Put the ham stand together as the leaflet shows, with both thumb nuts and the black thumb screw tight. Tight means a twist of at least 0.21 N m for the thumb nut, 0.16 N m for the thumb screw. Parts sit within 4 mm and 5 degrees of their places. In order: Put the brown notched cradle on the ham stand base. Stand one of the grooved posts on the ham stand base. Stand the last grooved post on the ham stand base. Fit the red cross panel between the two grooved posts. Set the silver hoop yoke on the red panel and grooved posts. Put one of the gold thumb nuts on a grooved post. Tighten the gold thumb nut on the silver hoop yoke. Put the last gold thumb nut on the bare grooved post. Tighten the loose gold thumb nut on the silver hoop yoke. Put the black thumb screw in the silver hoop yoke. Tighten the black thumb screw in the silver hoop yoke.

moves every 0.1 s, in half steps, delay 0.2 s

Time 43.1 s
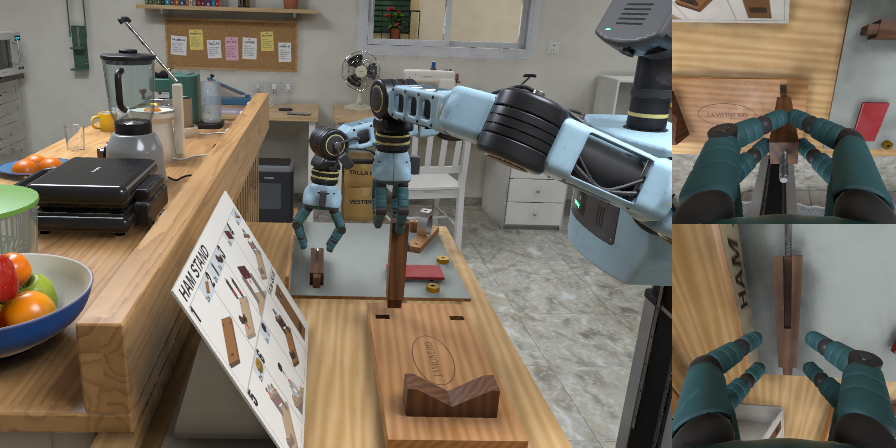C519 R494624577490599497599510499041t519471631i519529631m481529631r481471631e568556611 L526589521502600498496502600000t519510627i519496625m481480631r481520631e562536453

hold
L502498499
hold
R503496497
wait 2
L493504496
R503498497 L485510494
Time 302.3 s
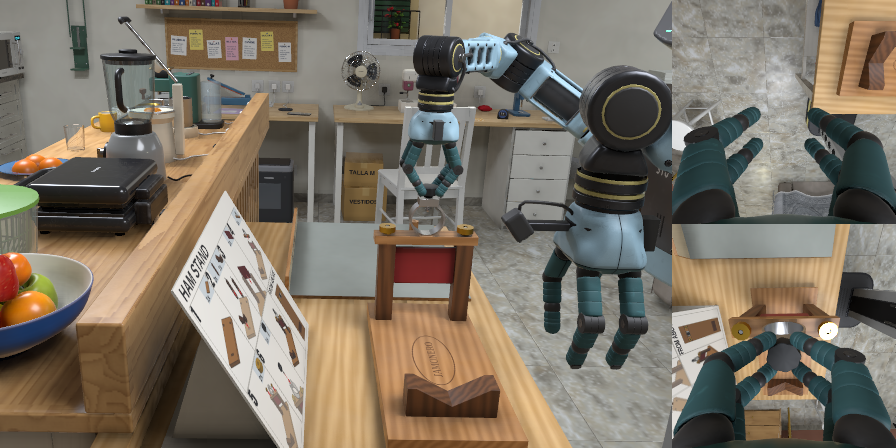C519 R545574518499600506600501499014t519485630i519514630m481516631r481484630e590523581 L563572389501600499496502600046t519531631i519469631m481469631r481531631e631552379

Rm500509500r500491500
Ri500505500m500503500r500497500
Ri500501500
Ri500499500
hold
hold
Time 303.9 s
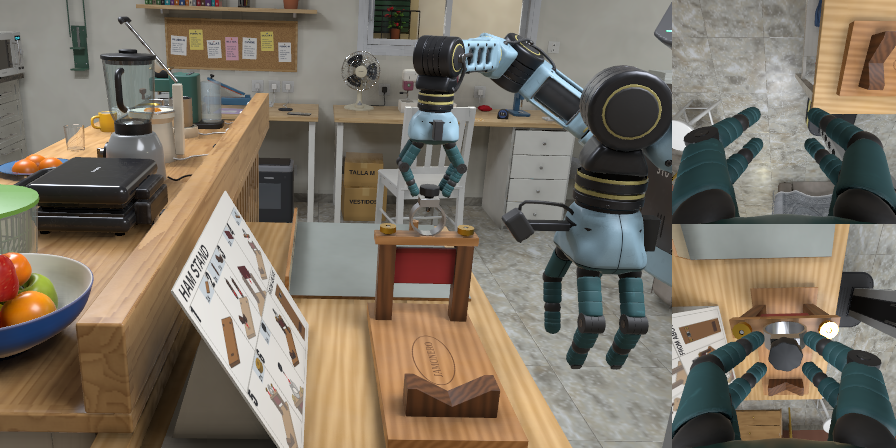C519 R545575518499600506600501499038t519473631i519527631m481528631r481473631e590524581 L564572389501600499496502600046t519531631i519469631m481469631r481531631e631552379

R520418576
R528428620
R533446649
R532462652
R528474635e549510585
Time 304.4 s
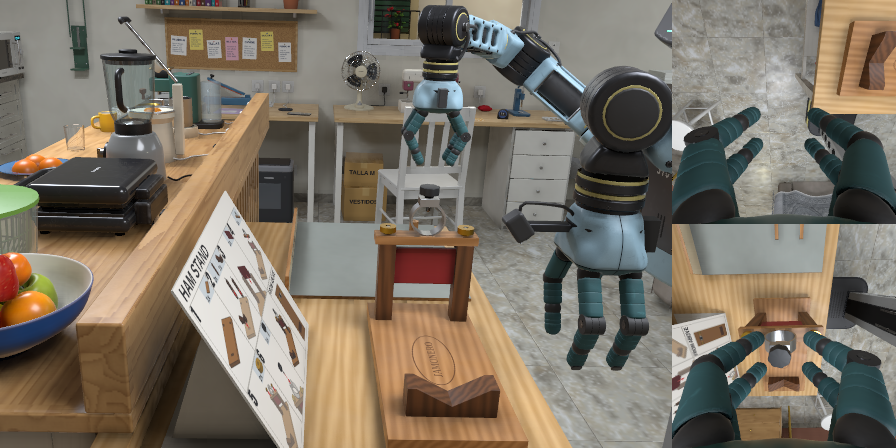C519 R547562530498600506600502499038t519473631i519527631m481528631r481473631e594521587 L564572389501600499496501600046t519531631i519469631m481469631r481531631e631552379

R520484591
R513492549
hold
hold
hold
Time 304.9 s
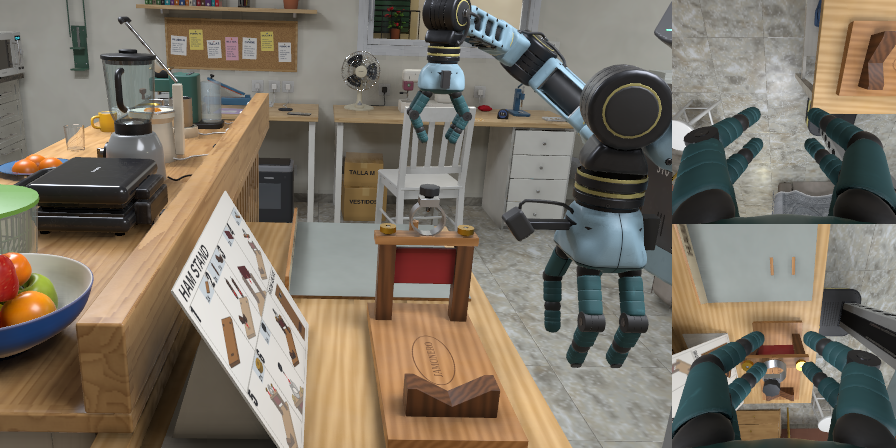C519 R551557550499600506600502499038t519473631i519527631m481528631r481473631e603522602 L564572389501600499496502600046t519531631i519469631m481469631r481531631e631552379

hold
hold
hold
hold
hold
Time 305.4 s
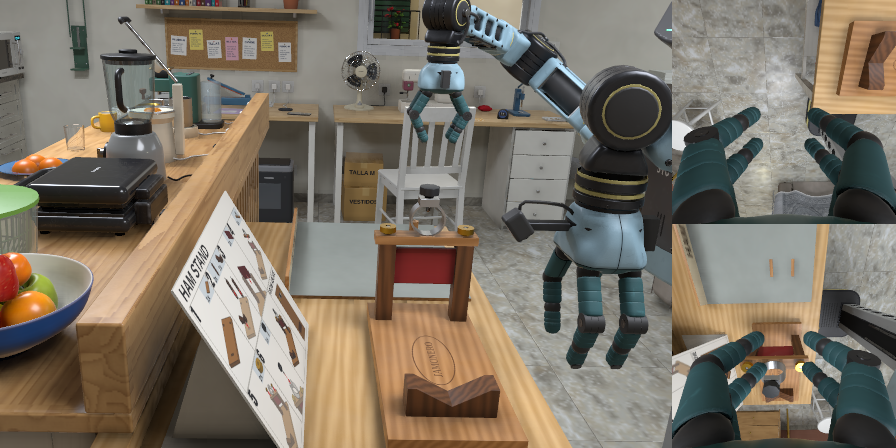C519 R551557550499600506600501499038t519473631i519527631m481528631r481473631e603522603 L564572389501600498496502600046t519531631i519469631m481469631r481531631e631552379

hold
hold
hold
hold
hold
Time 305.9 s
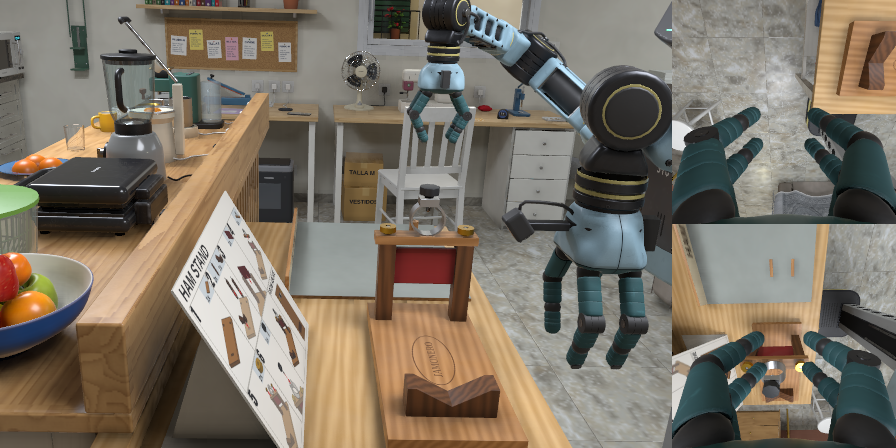C519 R551557550499600506600501499038t519473631i519527631m481528631r481473631e603522603 L564572389501600499496502600046t519531631i519469631m481469631r481531631e631552379

done
